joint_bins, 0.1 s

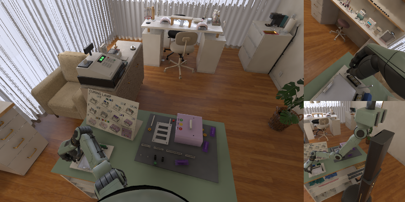R joints -29 28 58 36 -67 -63, 562 405 101, -3 5 -100, 11 99 4, 4, tips 20 44 149, 32 67 151, 8 66 149, -14 52 67. Torso joints 838. Base. Camera 109 -13 990, 69 -11 -72, -16 -99 0

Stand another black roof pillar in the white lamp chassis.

128 129 121 130 133 124 0 128 128 128 128 128 128 128 128 128 128 128 128 128 128 128 128
